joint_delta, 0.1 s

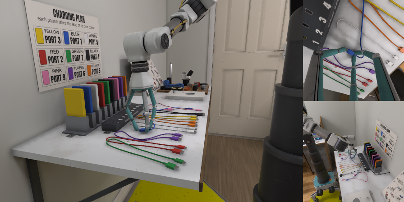R joints 57 31 -102 100 58 -70 -101, 439 -64 14, -7 0 -100, -100 0 7, 22, tips 0 -35 199, 8 5 201, -7 5 201. Torso joints 520. Base. Camera 214 562 286, 30 -92 -25, -95 -30 -2

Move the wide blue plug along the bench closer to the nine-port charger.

R500499500497504499498482t500508498i493495497m508496495 B500500500
